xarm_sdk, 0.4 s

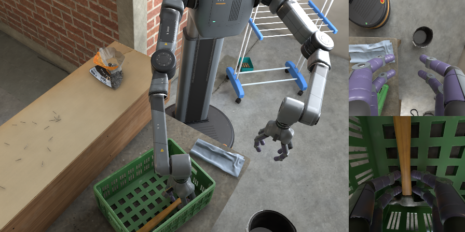R 788 -339 30, 5 6 -100, -88 -47 -7, 22, tips 22 -22 174, 22 19 174, -22 22 175, -22 -22 175. L 713 63 200, 0 0 -100, 70 71 0, 59, tips 22 40 176, 22 -39 176, -22 -39 176, -22 39 176. Camera 1405 -593 1354, -62 19 -76, 22 97 7
right.set_servo_cartesian([788.2, -339.1, 29.8, -176.0, 1.6, -61.6])
right.set_gripper_position(122)
right.move_thumb(22.1, -22.3, 174.5)
right.move_index(22.1, 18.7, 174.1)
right.move_middle(-22.1, 22.3, 174.9)
right.move_ring(-22.1, -22.4, 175.4)
left.set_servo_cartesian([712.6, 62.8, 199.8, -179.9, 0.1, 135.3])
left.set_gripper_position(334)
left.move_thumb(22.1, 39.5, 175.8)
left.move_index(22.1, -39.1, 175.9)
left.move_middle(-22.1, -39.1, 176.1)
left.move_ring(-22.1, 39.5, 176.0)

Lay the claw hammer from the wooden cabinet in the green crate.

right.set_servo_cartesian([787.4, -340.2, 28.6, -176.0, 1.6, -61.7])
right.set_gripper_position(275)
right.move_thumb(22.1, -31.1, 175.4)
right.move_index(22.1, 37.6, 176.5)
right.move_middle(-22.1, 34.3, 176.1)
right.move_ring(-22.1, -30.1, 175.3)
left.set_servo_cartesian([712.5, 62.7, 200.1, -179.9, 0.1, 135.3])
left.set_gripper_position(336)
left.move_index(22.1, -39.2, 175.6)
left.move_middle(-22.1, -39.4, 176.1)
left.move_ring(-22.1, 39.3, 176.0)
